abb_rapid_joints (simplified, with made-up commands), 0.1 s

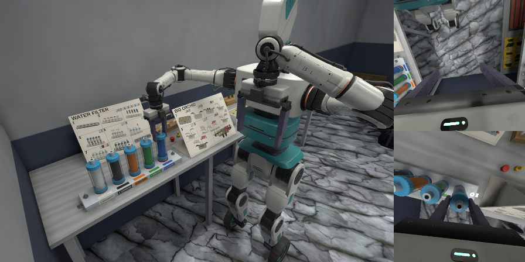R joints 96 65 -95 99 -88 90 116, 459 -362 975, 0 0 -100, -99 -14 0, 56. L joints 110 38 -74 99 112 -114 68, 406 170 1185, 0 0 -100, 0 100 0, 128. Torso joints 396. Base. Camera 927 476 1516, -57 -66 -48, -75 66 -2
T_ROB_R: MoveAbsJ [95.5,64.9,-94.8,99.0,-87.7,89.9,116.2], v10, fine, tool0;
T_ROB_R: g_MoveTo 56.1;
T_ROB_L: MoveAbsJ [110.3,37.6,-74.4,99.0,112.1,-114.0,68.5], v10, fine, tool0;
T_ROB_L: g_MoveTo 128.0;
Set_torso [396.1];
Set_base [0.0,0.0,0.0];

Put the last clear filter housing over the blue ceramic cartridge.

T_ROB_R: MoveAbsJ [94.8,65.0,-94.1,98.9,-88.0,90.1,137.9], v30, fine, tool0;
T_ROB_R: g_MoveTo 51.8;
T_ROB_L: MoveAbsJ [110.4,37.5,-74.4,99.0,112.1,-114.0,68.5], v10, fine, tool0;
Set_base [-0.2,0.0,0.0];
